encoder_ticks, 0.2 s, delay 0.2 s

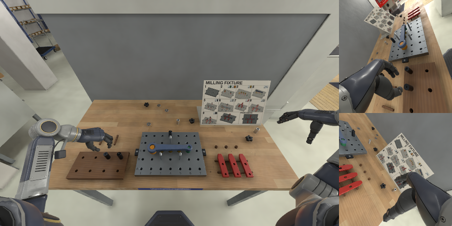R joints 63 57 -10 71 49 -112 -57, 430 -540 1094, 0 0 -100, 90 43 0, 96, tips 15 -12 123, 21 106 124, 4 106 125, -13 107 122, -28 104 102. L joints 78 40 -58 94 72 -97 -62, 418 325 976, 1 0 -100, -49 87 -1, 34, tips 15 -22 124, 24 -71 125, 6 -72 125, -10 -40 66, -21 -39 60. Torso joints 668. Base. Head 0 46. Camera 114 0 1531, 70 0 -72, 0 -100 0
2762,2694,1939,2851,2607,778,1397,96,15,-12,123,21,106,124,4,106,125,-13,107,122,-28,104,102,2931,2505,1383,3113,2867,946,1341,34,15,-22,124,24,-71,125,6,-72,125,-10,-40,66,-21,-39,60,668,0,0,2048,2046,2568

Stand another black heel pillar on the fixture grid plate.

2762,2694,1939,2852,2607,778,1397,96,15,-12,123,21,106,124,4,106,125,-13,107,122,-28,104,102,2955,2492,1380,3093,2856,944,1309,34,15,-22,124,24,-71,125,6,-72,125,-10,-40,66,-21,-39,59,668,0,0,2048,2046,2569
